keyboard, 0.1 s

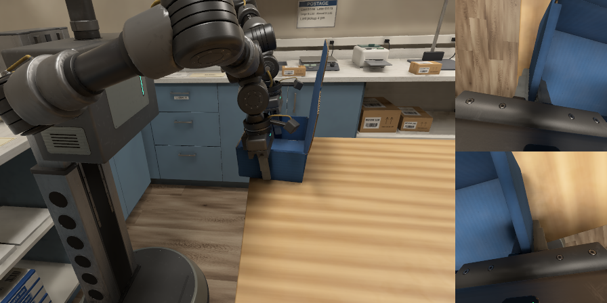R 87 396 626, 17 98 -5, -27 0 -96, 9. L 153 376 862, 21 98 -4, -26 1 -97, 10. Base. Camera 413, -2 46 89, 100 4 0

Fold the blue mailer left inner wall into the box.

R> x2 L> d1 f3 s1 i1 x1
